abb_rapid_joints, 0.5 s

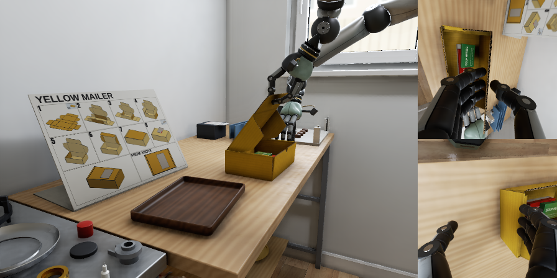R joints 80 16 -125 50 -37 31 46, 649 -123 908, -1 37 -93, -4 93 37, 107, tips 0 -63 145, 23 62 147, 0 62 146, -23 62 146. L joints 106 15 -127 103 -54 -28 -3, 626 82 1082, 58 3 -81, 81 2 58, 7, tips 0 14 145, 23 -11 147, 0 -11 147, -23 -10 147. Torso joints 917. Base. Camera 284 968 1138, 55 -81 -20, -83 -56 -1
T_ROB_R: MoveAbsJ [79.5,15.8,-125.0,49.6,-37.3,30.7,45.9], vmax, fine, tool0;
T_ROB_R: g_MoveTo 107.0;
T_ROB_R: Set_thumb [0.0,-62.7,145.3];
T_ROB_R: Set_index [23.0,62.4,146.5];
T_ROB_R: Set_middle [0.0,62.0,146.3];
T_ROB_R: Set_ring [-23.0,61.7,146.0];
T_ROB_L: MoveAbsJ [105.9,14.7,-127.3,102.8,-53.7,-27.5,-2.7], vmax, fine, tool0;
T_ROB_L: g_MoveTo 7.3;
T_ROB_L: Set_thumb [0.0,13.7,144.8];
T_ROB_L: Set_index [23.0,-11.0,146.9];
T_ROB_L: Set_middle [0.0,-11.3,146.7];
T_ROB_L: Set_ring [-23.0,-9.6,147.0];
Set_torso [916.8];
Set_base [0.0,0.0,0.0];

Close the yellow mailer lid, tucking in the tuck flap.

T_ROB_R: MoveAbsJ [79.2,14.9,-125.5,49.0,-37.8,30.0,46.3], vmax, fine, tool0;
T_ROB_R: g_MoveTo 103.4;
T_ROB_R: Set_thumb [0.0,-62.2,145.3];
T_ROB_R: Set_index [23.0,57.1,147.5];
T_ROB_R: Set_middle [0.0,58.2,147.3];
T_ROB_R: Set_ring [-23.0,57.9,147.1];
T_ROB_L: MoveAbsJ [98.6,13.6,-127.0,106.4,-57.2,-51.2,3.0], vmax, fine, tool0;
T_ROB_L: g_MoveTo 0.0;
T_ROB_L: Set_thumb [0.0,2.9,140.9];
T_ROB_L: Set_index [23.0,-2.9,144.8];
T_ROB_L: Set_middle [0.0,-4.2,144.4];
T_ROB_L: Set_ring [-23.0,-1.8,144.9];
